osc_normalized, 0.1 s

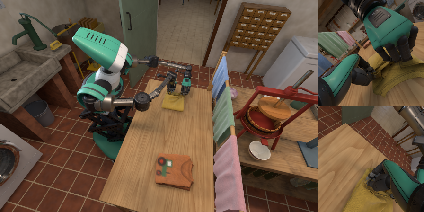R 479 218 841, 1 -26 -97, 0 97 -26, 0, tips 13 38 125, 21 49 125, 3 50 125, -12 47 122, -27 49 109. L 600 221 842, 0 -42 -91, -1 91 -42, 0, tips 15 -38 125, 21 -51 126, 4 -51 126, -12 -47 122, -28 -49 109. Base. Camera 566 -710 1732, -11 64 -76, 97 23 5

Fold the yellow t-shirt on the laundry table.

[0.000, 0.018, -0.008, 0.000, 0.000, 0.000, 1.00, 0.000, 0.000, 0.000, 0.000, 0.000, 0.000, 0.000, 0.000, 0.000, 0.000, 0.000, 0.000, 0.000, 0.000, 0.000, 0.000, 0.015, -0.005, 0.000, 0.000, 0.000, 1.00, 0.000, 0.000, 0.000, 0.000, 0.000, 0.000, 0.000, 0.000, 0.000, 0.000, 0.000, 0.000, 0.000, 0.000, 0.000, 0.000, 0.000, 0.000]
